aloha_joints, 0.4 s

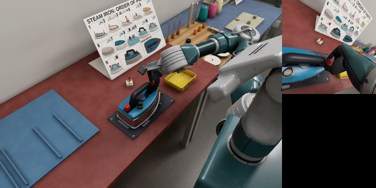R joints 105 72 -92 138 -115 100 -84, 421 -244 102, 0 0 -100, 83 -55 0, 7, tips 16 30 124, 16 60 125, 6 45 63, -10 42 56, -22 42 51. Torso joints 555. Base. Camera 113 308 707, 38 -57 -72, -83 -56 0
[1.836, 1.249, -1.605, 2.413, -1.999, 1.752, -1.471, 0.07, 0.016, 0.030, 0.124, 0.016, 0.060, 0.125, 0.006, 0.045, 0.063, -0.010, 0.042, 0.056, -0.022, 0.042, 0.051, 0.555, 0.000, 0.000, 0.000]

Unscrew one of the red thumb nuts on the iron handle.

[1.828, 1.324, -1.589, 2.428, -2.002, 1.620, -1.673, 0.00, 0.017, 0.044, 0.120, 0.018, 0.046, 0.120, 0.006, 0.045, 0.063, -0.010, 0.042, 0.056, -0.021, 0.042, 0.051, 0.555, 0.000, 0.000, 0.000]
